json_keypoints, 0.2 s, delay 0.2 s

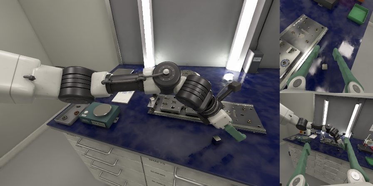R 446 -148 307, 48 87 -7, 84 -44 31, 124. L 843 51 65, 62 -23 -75, -35 -94 0, 50. Camera 460 -107 463, 28 78 -56, 91 -41 -12
{"right": {"points": [388.8, -253.2, 315.7, 385.7, -116.7, 285.0, 507.1, -179.8, 329.6]}, "left": {"points": [769.1, 79.4, 155.6, 830.8, 18.6, 65.4, 855.6, 84.2, 65.4]}}

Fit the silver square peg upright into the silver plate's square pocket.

{"right": {"points": [388.7, -253.3, 315.7, 385.7, -116.8, 285.0, 507.1, -180.0, 329.6]}, "left": {"points": [757.1, 83.2, 157.7, 818.4, 25.1, 65.6, 841.4, 91.2, 65.8]}}
